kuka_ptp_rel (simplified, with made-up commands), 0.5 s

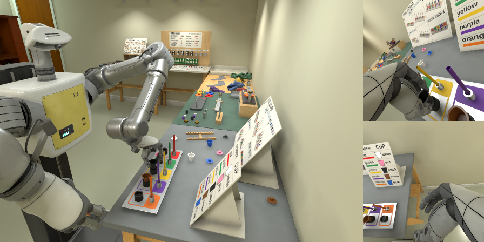R joints 111 111 -115 110 -56 59 -138, 460 -367 221, -26 65 -72, 84 -21 -50, 47, tips 13 19 135, 26 83 135, 7 83 136, -11 44 71. L joints 114 20 -107 104 -88 92 -28, 468 19 67, -2 11 -99, -60 -80 -8, 22, tips 15 -31 134, 25 -69 135, 7 -69 135, -11 -44 69. Torso joints 637. Base. Camera 748 -661 579, -21 89 -40, 97 24 1

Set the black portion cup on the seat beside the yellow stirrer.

R: GRIP(47.7)
L: PTP_REL {A1 -0.25, A2 0.90, A3 -0.28, A4 2.47, A5 -2.24, A6 -1.56, A7 3.40}
L: GRIP(20.8)
